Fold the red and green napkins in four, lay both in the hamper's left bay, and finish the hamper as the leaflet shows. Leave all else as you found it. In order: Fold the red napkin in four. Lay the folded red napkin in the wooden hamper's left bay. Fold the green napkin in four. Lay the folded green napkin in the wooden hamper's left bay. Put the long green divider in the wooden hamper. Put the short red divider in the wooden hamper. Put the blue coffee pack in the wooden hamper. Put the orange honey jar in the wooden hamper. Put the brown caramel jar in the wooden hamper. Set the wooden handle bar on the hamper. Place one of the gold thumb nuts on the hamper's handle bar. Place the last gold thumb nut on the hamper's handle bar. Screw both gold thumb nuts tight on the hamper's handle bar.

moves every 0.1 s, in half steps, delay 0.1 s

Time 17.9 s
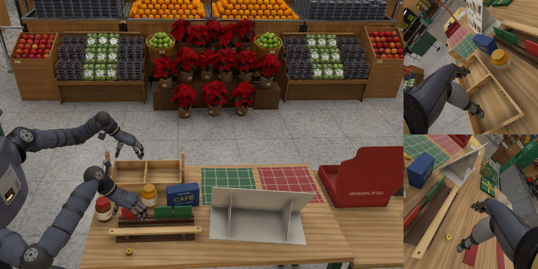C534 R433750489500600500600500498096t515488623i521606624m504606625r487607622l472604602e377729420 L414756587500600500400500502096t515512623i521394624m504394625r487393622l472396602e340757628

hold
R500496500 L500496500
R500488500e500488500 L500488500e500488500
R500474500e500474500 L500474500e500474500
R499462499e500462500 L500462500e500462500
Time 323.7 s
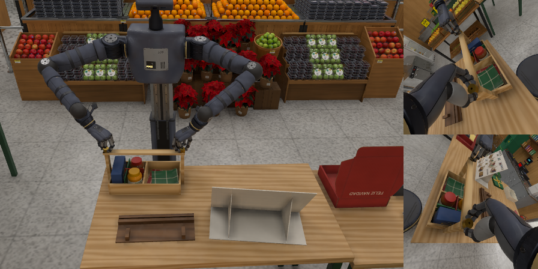C534 R386749592499600500594501467019t514528624i524563625m506563625r490542556l478541551e312672650 L478749596500600499600500509019t515471624i524437625m506436625r490458556l478459551e559665639

R499498501500564500500t504520494e490506524 L497498503503566500500
R500500500500564500500e494528525 L496500501501564499500
R501498501500564500500e497540525 L497500503500564500500t501474490i498510497m499511495l500499500
R501500501500572500500e504558524 L496498504500574500500
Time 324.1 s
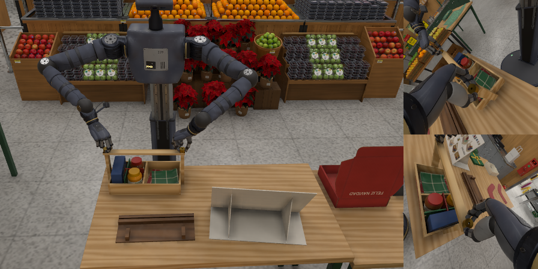C534 R386749593500600500569500428019t514528624i524563625m506563625r490543556l478541551e309674656 L478749596500600499593500463019t515471624i524437625m507436625r490457556l478459551e554672634

R500500500500586500500e514566514 L496500504501588499500
R500500500500598500500 L496500504501598499500
R500500500499604501500t505518495i498491497 L496500504501602499500t501473490
R500498500499606501500 L496500504501604499500
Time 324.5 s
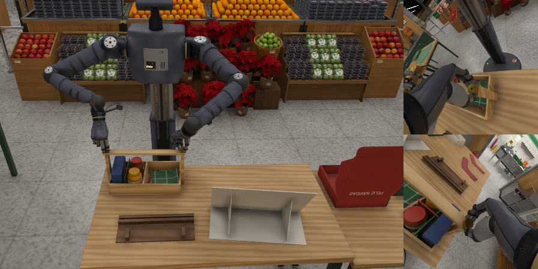C534 R386749593501600501512500401019t514528624i524562625m506563625r490543556l478541551e312686658 L478749596499600499552499414019t515471624i524437625m506437625r490457556l478458551e542674625

R500498500500606500500m500493497 L497500503501606499500e425484457
R501498501501582501500 L497498503501584499500
R501498501500542503500 L497498503501544496500
hold
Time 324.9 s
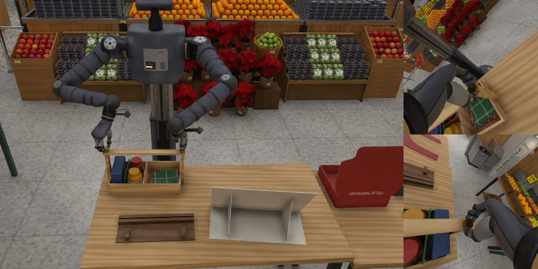C534 R386749593501600500450500413019t514528624i524562625m506563625r490543556l478541551e324700651 L478749596499600500490500401019t515470624i524437625m506437625r490457556l478458551e528672617

R501498501501502501500 Lt500475490i498511496
L499498504500500500500
hold
hold
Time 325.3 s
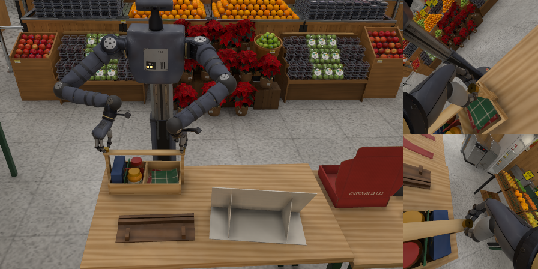C534 R386749593501600500448500415019t514528624i524563625m506563625r490543556l478541551e325702650 L478749596500600500488500401019t515470624i524436625m506436625r490457556l478458551e527672616

Rt502510498i499495499m500496499 Lt499487496i499506498m500505498
R501498499501492501500t500499500i500499500m500499500 L499496504501494499500t500500501i500500501m500501500
R501498499501458501500t500499500i500502500m500502500 L499494504501458499500t500501500i500498500m500499500
R500498500501418501500t500498500i500503500m500503500e442438536 L497496503500418500500t500502500i500497500m500497500e552504524
R500498503500398500500t500498500i500505500m500504500 L500498503499398499500t500502499i500496499m500496500
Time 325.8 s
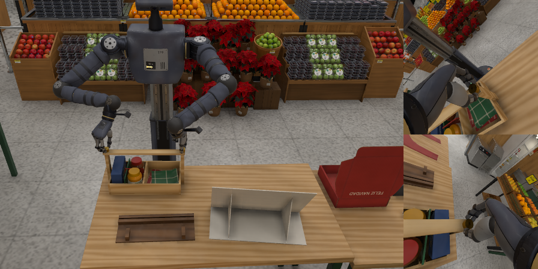C534 R386749592500600500459500409023t514526625i524563626m506564626r490543556l478541551e323700651 L478749596500600500500500400022t516473625i525435626m506436625r490457556l478458551e529672617

R499500504500396500500t500494500i500509500m500508500r500499502l500499501 L503500503500396500500t500507499i500492500m500492500r500501502l500501501
R497502503500398500500t500492500i500509500m500508500r500496504l500499504 L503500503500398500500t500508500m500493500r500500504l501502505e577502550
R497500500501402499500t501495500r500499505l500499503e470424504 L503500500500402500500i499495500m500494500r500501504l500501503
R499500499501414499500m500503500r500499503l501499506e483428486 L503500500500416500500t500502500i499498500r500502506l501502505
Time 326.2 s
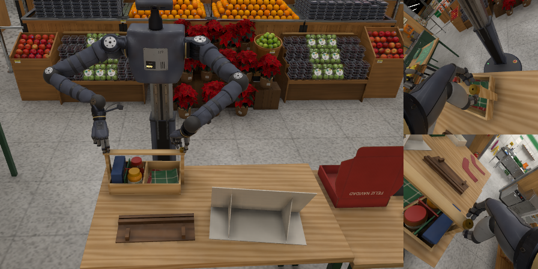C534 R386749593499600500532500405036t514520625i524572626m506571625r490542557l478541552e311685659 L478749596500600500568500427035t515479624i525428625m506429625r490458558l478459552e544673626

R497500497499430499500t500501500r500501505l501499504e494440477 L503500500501430501500r500502505l500501504
R496502499500438500500l501499504e501452473 L501502501500436500500t500499500m501500500r500501504
R496500499500438500500t500501500l500500502 L501500501499438501500r500500502
R499500499501438499500i499500500r500500502 L499498501499438501500r500500502l501500501
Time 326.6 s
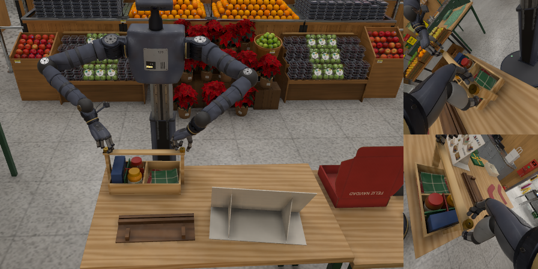C534 R386749592499600500581501441040t515519625i524575626m506574625r490541564l479539558e310671653 L478749596501600500598499480040t515481624i524426625m506426625r490459564l478461558e556670636

R500500500501436499500l500500501 L500500500500436500500e523470520
R500498500500436500500r500499501 L500500500500438500500
R500500500500442500500r500499501 L500500500500444500500l500500501
R501500501501448499500 L499500501500450500500e506470503
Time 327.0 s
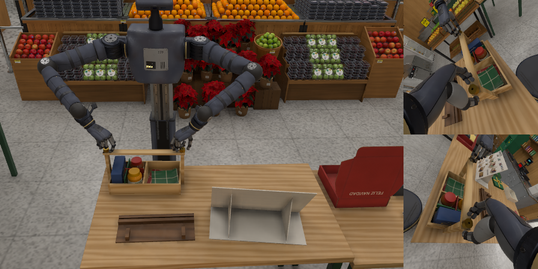C534 R386749592500600500598500478040t515519625i523575626m506574625r490541565l479539560e312672649 L478749596501600500598499520039t515480624i524426625m507426625r490460566l479461559e560666639

R501500501500450500500 L500500503500452500500
R500500500500450500500 L500500503500450500500
R500500500500444500500 L499500501500442500500
R500500500500436500500e534506457 L501500499500434500500
